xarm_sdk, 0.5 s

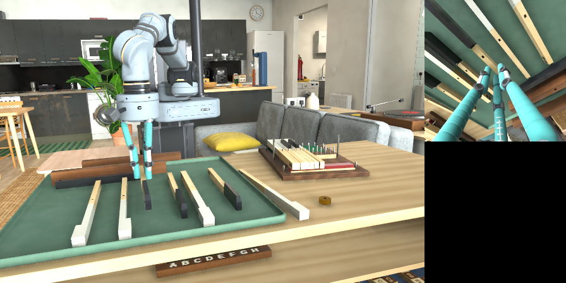R 623 -266 65, 0 0 -100, -15 -99 0, 20. Base. Camera 1389 -418 303, -89 40 -21, 42 91 -4
arm.set_servo_cartesian([622.7, -266.4, 64.9, -180.0, -0.1, -8.9])
arm.set_gripper_position(134)
base.move(0.0, 0.0, 0.0)

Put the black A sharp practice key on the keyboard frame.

arm.set_servo_cartesian([617.2, -207.7, 90.3, -180.2, 0.1, 10.2])
arm.set_gripper_position(71)
base.move(0.0, -0.2, 0.0)
